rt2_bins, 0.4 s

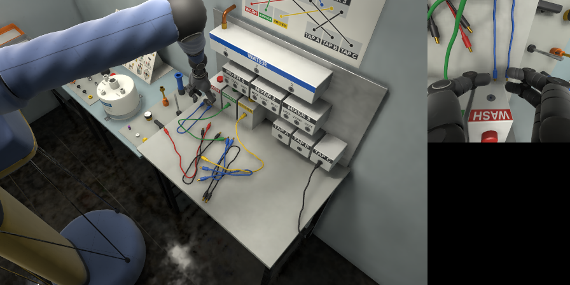R 839 -87 905, 6 13 -99, -18 98 12, 26, tips 0 -25 158, 15 24 160, -15 23 160. Base. Camera 255 -969 1961, 35 49 -80, 76 -64 -6

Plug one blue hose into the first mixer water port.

0 133 130 107 129 129 132 211 128 128 128 128 128 128 128 128 128 128 128 128
